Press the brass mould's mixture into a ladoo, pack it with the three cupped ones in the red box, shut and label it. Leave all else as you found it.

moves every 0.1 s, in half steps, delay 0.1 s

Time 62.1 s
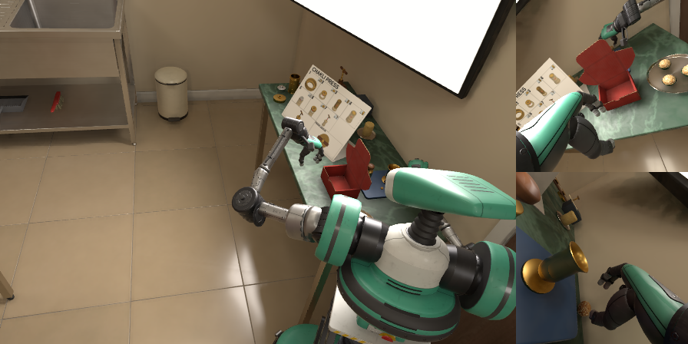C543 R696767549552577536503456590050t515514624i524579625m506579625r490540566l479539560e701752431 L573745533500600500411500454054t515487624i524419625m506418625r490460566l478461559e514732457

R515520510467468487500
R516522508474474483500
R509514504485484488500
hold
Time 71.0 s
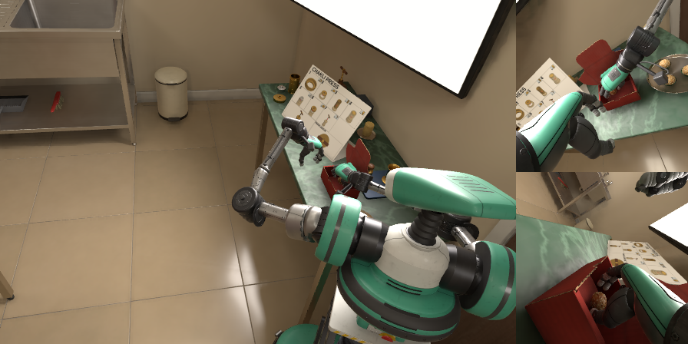C543 R615776546521587544445473579045t515517625i524576625m507577626r490540566l479539559e683727451 L573745533500600500411500454054t515487624i524419625m506418625r490460566l478461559e514732457

R503418499e516458508
R500448500
hold
hold
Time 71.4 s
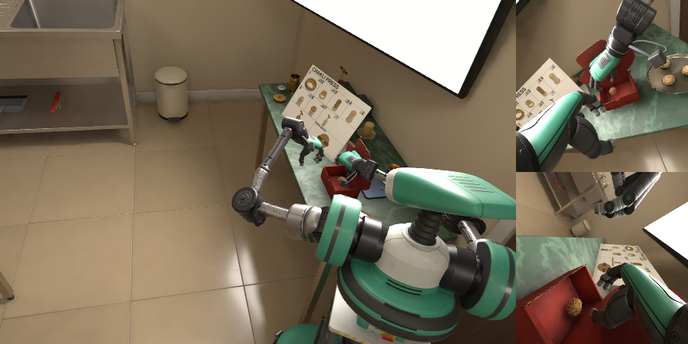C543 R615763546521587544445473579045t515517625i524576625m507577626r490540566l479539559e685721452 L573745532500600500411500454054t515487624i524419625m506418625r490460566l478461559e514732457

hold
R491466486499504502500i500501500 L524516482500518494500
R485432473496508505500 L552534460503534488500
R488408465493514508500e506446507 L573540441504546484500
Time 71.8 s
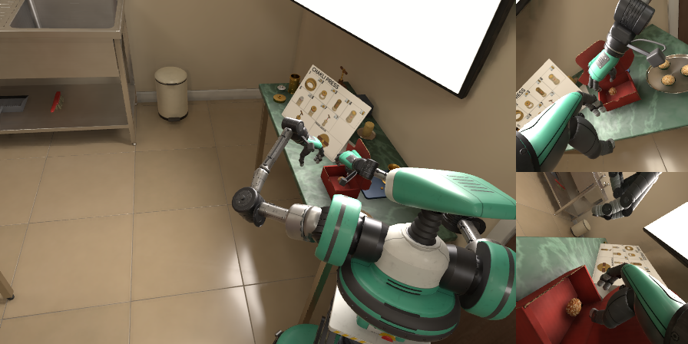C543 R614759544521588543447473580045t515517625i524577625m507577626r490540566l479539559e685719452 L576748530503600500408503461054t515487624i524419625m506418625r490460566l478461559e515735456

R498400467490520509500e505426509 L583534427505550483500
R514392471489528513500e507412505 L589530421504550484500
R527394474485534516500e506410500 L592530420504548491500
R545396479482538519500e512402492 L594524425505548498500
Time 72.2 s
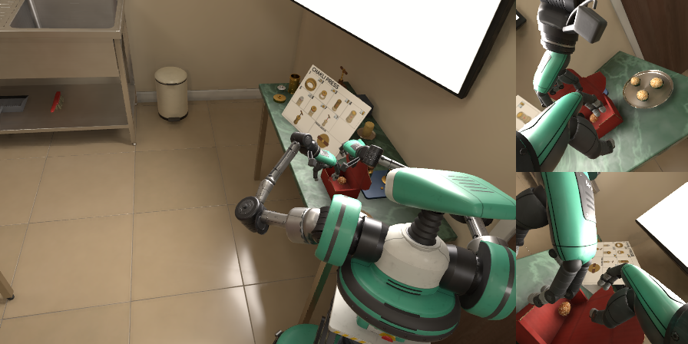C543 R615739538520592534462475589046t515517625i524577625m507577626r490540566l479539559e687702453 L594755515514599501401514495054t515487624i524419625m506418625r490460566l478461559e520743455

R557408480479542522500e516416487 L598524427505546504500
R574420486478546523500e523442485 L600524432505542509500
R584436490478544523500 L602524439504538512500
R589458492479540520500 L595524449502536512500
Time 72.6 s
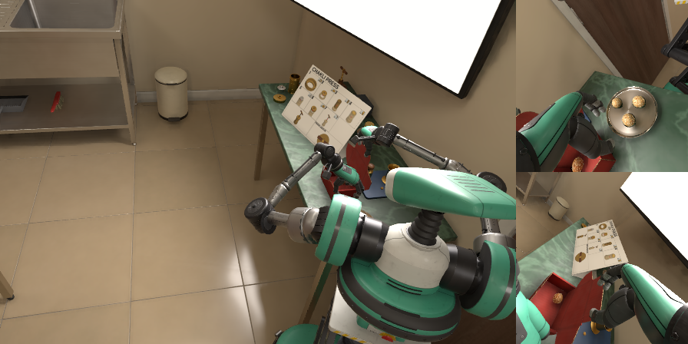C543 R627721533512598515494485599046t515517625i524577625m507577626r490540566l479539559e692690450 L614761501510600500404509527054t515487624i524419625m506418625r490460566l478461559e531748463

R587472491482534519500 L585520458502532512500
R581484491486528514500 L573520467500530511500
R570490491489522511500 L561516477501528509500
R543494494 L536510486500518504500
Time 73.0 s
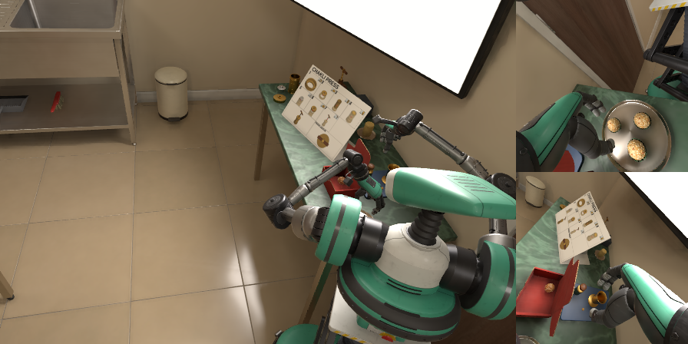C543 R642716531502600503516496599046t515517625i524577625m507577626r490540566l479539559e698689448 L630765493501600500412501547054t515487624i524419625m506418625r490460566l478461559e543750469

R516498498497504501500 L513502494
hold
L497498501501500498500
R500498500
